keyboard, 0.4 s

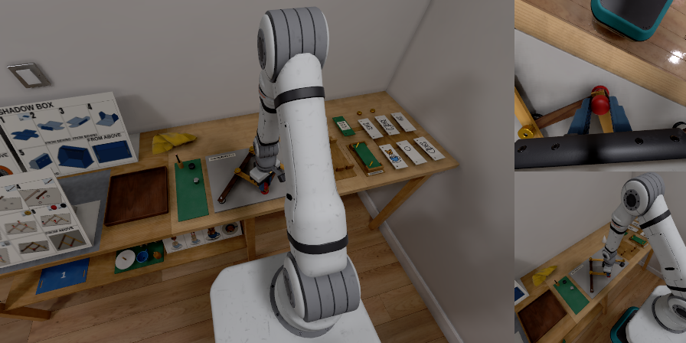R 29 745 496, 1 100 1, -71 1 -70, 26. Base. Head -14 53. Camera 803, 0 80 60, 100 0 0

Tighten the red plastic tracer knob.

> z15
